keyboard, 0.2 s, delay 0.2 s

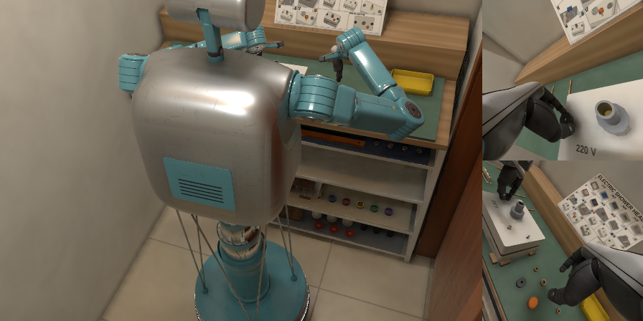R 223 1006 1260, 0 100 0, -1 0 100, 25, tips 15 19 124, 16 75 126, 6 44 74. L -57 1053 1395, 0 100 0, 27 0 -96, 12, tips 15 -29 124, 15 -66 125, 7 -45 63. Base. Camera 1984, -8 74 66, 99 10 0

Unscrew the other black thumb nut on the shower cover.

L> z12 thumb 0 5 0 index 0 -4 0 middle 0 1 6
